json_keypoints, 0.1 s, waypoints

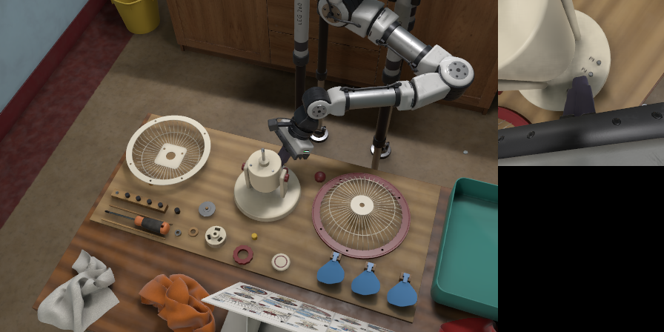R 641 -52 63, 39 -36 -85, -68 -74 0, 0. Base. Camera 1413 268 1297, -50 -27 -83, -36 93 -8
{"arm": {"points": [593.5, -9.6, 164.9, 647.4, -44.8, 63.2, 633.9, -59.6, 63.1]}, "base": [0.0, 0.0, 0.000]}

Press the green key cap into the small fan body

{"arm": {"points": [595.0, -10.1, 157.9, 647.9, -45.0, 55.5, 634.1, -59.9, 55.5]}, "base": [-0.1, 0.0, 0.000]}
